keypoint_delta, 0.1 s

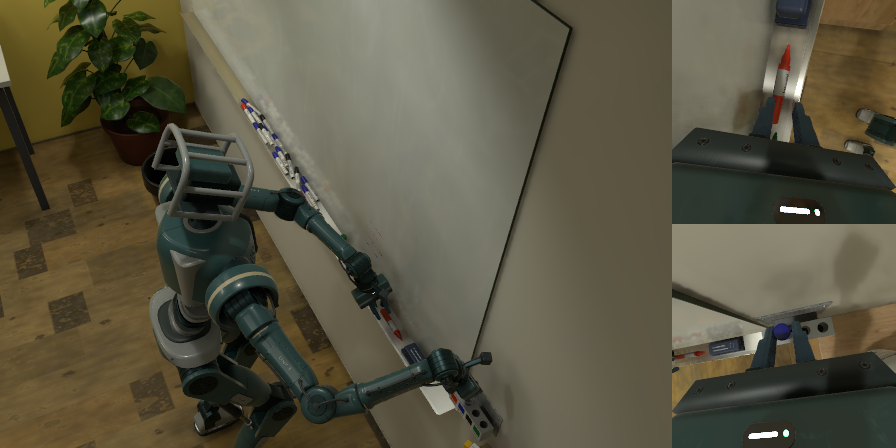R 379 1516 904, 50 83 24, 44 -1 -90, 23. L 182 1703 1267, 39 91 -14, -86 30 -42, 25. Base. Camera 2519, 2 72 69, 100 -2 0

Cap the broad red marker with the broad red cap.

R501502500510500479490500520 L512525506505498501504496501 B500500500
